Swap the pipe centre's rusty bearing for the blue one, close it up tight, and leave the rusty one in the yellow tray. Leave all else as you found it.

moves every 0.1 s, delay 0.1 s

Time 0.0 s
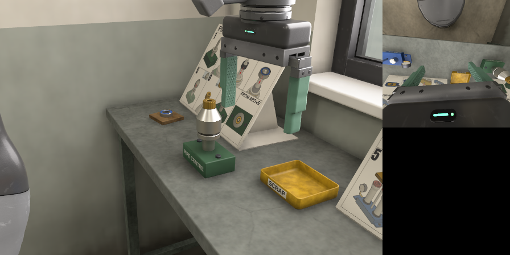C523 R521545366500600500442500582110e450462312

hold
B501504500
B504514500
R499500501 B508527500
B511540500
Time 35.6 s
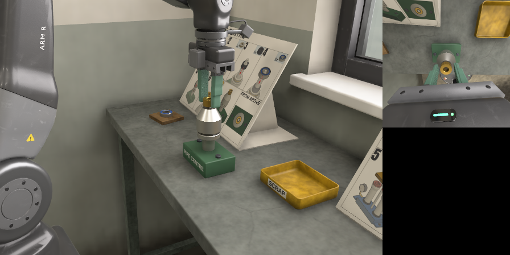C523 R509567443500600500547500412038e448468387

R499500499500544500500
R499500500500549500500
R500500500500552500500
R500499499500552500500
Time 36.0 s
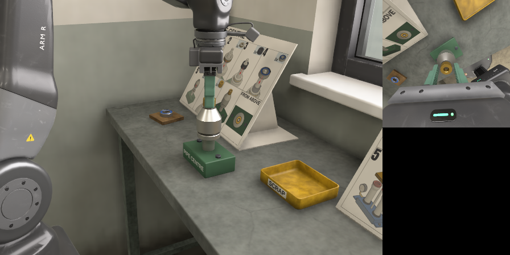C523 R509567443500600500488500401038e448468387

R500499499500552500500
R500499499500552500500
R499500500500552500500
R499499499500552500500
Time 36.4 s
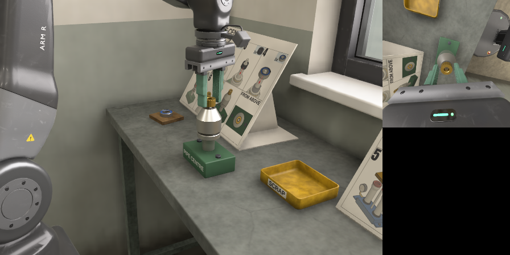C523 R509567443500600500422500437038e448468387

R499499499500552500500
R500499499500552500500
R500500499500552500500
R500500499500552500500
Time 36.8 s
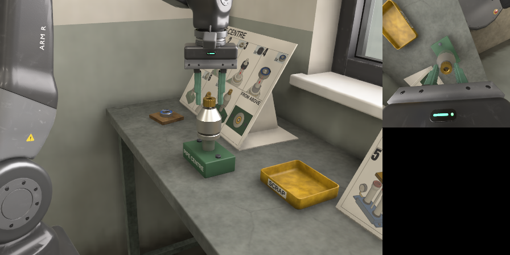C523 R509567443500600500400500509038e447468387

R499500499500551500500
R499499500500551500500
R500499500500552500500
R500499499500552500500
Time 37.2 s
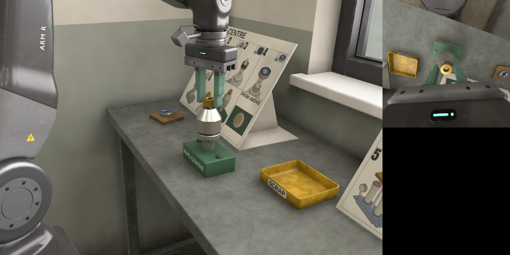C523 R509567443500600500434500575038e448468387

R499500499500552500500
R499499499500552500500
R500499499500552500500
R500499499501552500500
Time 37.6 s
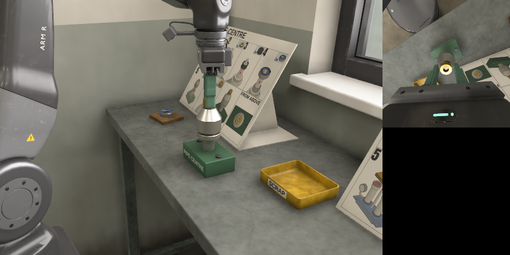C523 R509567443500600500504500600038e448468388

R500500499501552500500
R499500499500552500500
R499500499500552500500
R499499500500552500500
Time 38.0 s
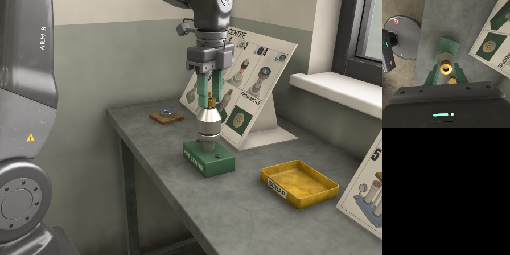C523 R509567443500600500573500569038e448468388

R499499499500552500500
R499500499500547500500
R499499500500540500500
R500499500500532500500
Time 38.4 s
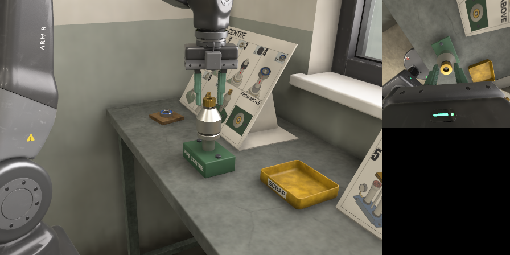C523 R509567443500600500600500495038e448468387

R500500499500525499500
R499500499500517499500
R499499499500511500500
R500500499500506500500
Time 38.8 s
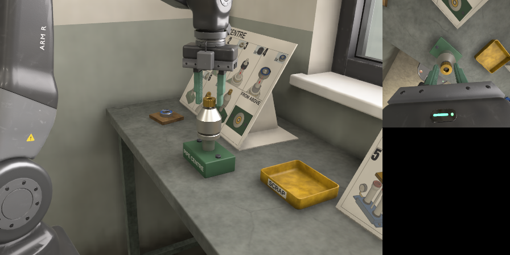C523 R509567443500600500593500464038e447468387

R500500499500503500500
hold
hold
R500499500500500500462
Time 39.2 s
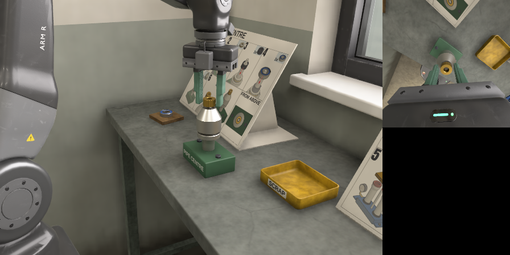C523 R509567443500600500591500458038e447468387

hold
hold
R499500499
hold
hold
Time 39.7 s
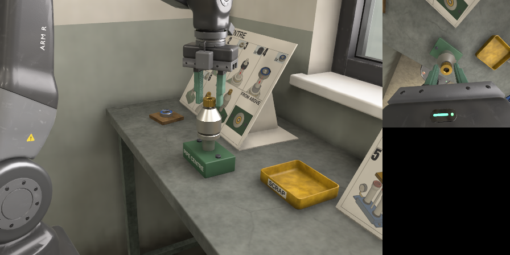C523 R509568443500600500591500458034e448468388

hold
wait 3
R500499499500497500500
R500498500500493500500
R500498499500488500500
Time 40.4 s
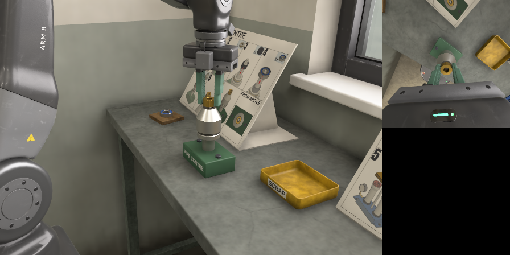C523 R509568443500600500592500461028e448468388

R500498499500482500500
R500498499500475500500
R500498499500469500500
R500498499500463500500
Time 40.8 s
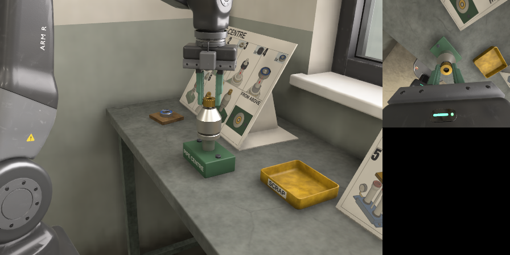C523 R509568443500600500599500484028e448468388

R500498499500458500500
R500498499500456500500
R500498499500455500500
R500498499500455500500
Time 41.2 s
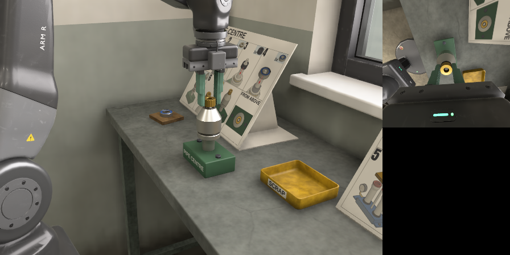C523 R509567443500600500591500542028e448468388

R500498499500455500500
R500498499500455500500
R500498499500455500500
R500498499500455500500
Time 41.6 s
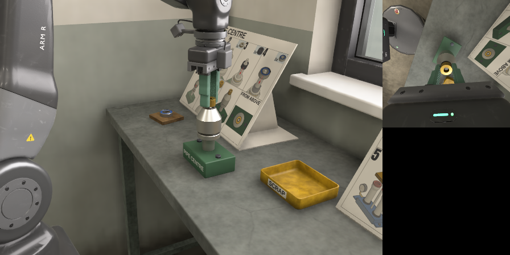C523 R509567443500600500545500589028e447468387

R500498499500455500500
R500498499500455500500
R500498499500455500500
R501498499500455500500
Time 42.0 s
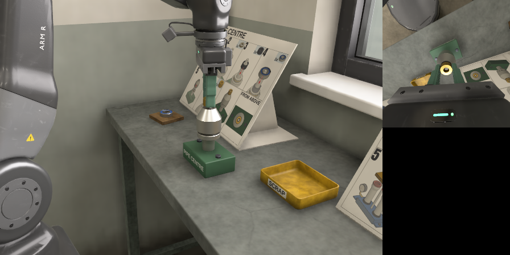C523 R509567443500600500481500598028e447468387

R501498500500455500500
R501498500500455500500
R501498500500455500500
R501498500500455500500
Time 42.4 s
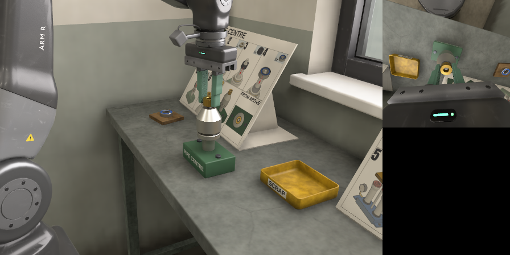C523 R509567443500600500424500566028e447468387

R500498500500455500500
R500498500500455500500
R500498500500455500500
R500498500500455500500
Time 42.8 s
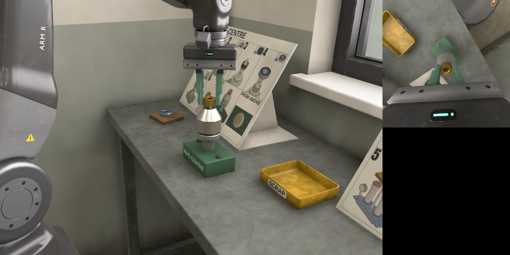C523 R509567443500600500400500497028e448468387

R500498500500455500500
R500498500500455500500
R500498500500455500500
R500498500500455500500
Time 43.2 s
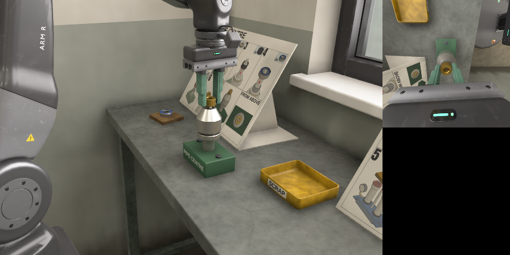C523 R509567443500600500418500443028e448468387

R499498500500455500500
R499498500500455500500
R499498500500455500500
R499498499500455500500
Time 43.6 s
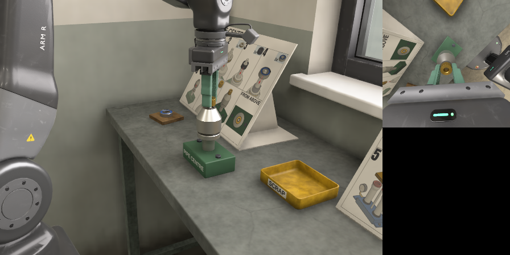C523 R509567443500600500471500404028e448468387

R499499499500456500500
R499499499500460500500
R499499499500465500500
R499499500500472500500
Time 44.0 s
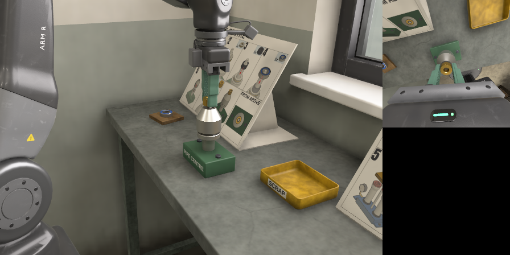C523 R509567443500600500533500406028e448468387

R499498500500479500500
R499498500500486500500
R499498500500491500500
hold
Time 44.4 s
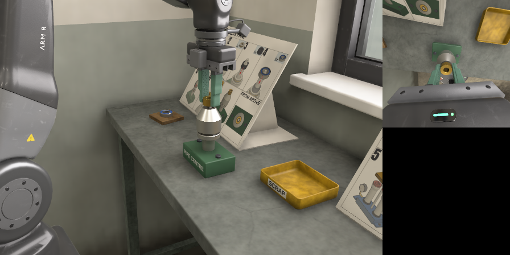C523 R509567443500600500562500422028e448468387

R499498500500499500500
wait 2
R499498500500500500514
R499498500500500500510
hold
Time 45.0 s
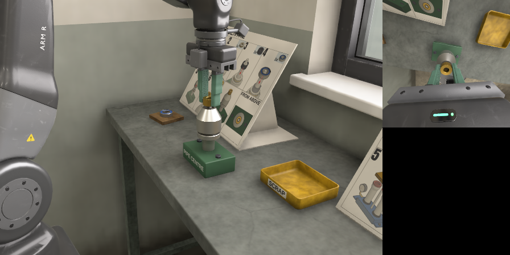C523 R509567443500600500565500424028e447468387

hold
R499498499
hold
R500500499500502500500
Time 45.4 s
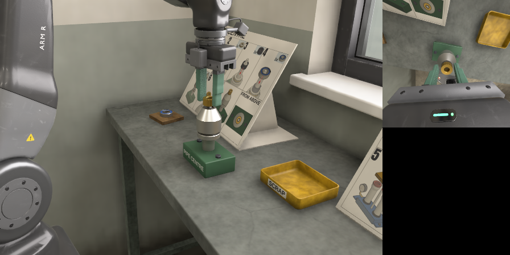C523 R509567443500600500565500424038e447468387

R500500499500505500500
R500499499500509500500
R500499498500514500500
R500500498500521500500
